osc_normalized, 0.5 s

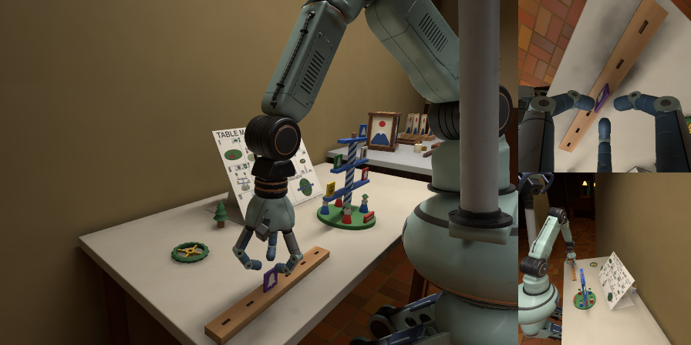R 172 419 61, -1 0 -100, 100 5 -1, 30, tips 0 -24 132, 20 11 132, -20 12 131. Base. Camera -170 825 393, 65 -71 -26, -73 -68 2

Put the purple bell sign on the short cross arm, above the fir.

[0.003, -0.002, -0.161, 0.000, 0.000, 0.000, 0.63, 0.000, 0.007, 0.003, -0.015, -0.007, 0.001, 0.014, -0.008, 0.004, 0.000, 0.000, 0.000]
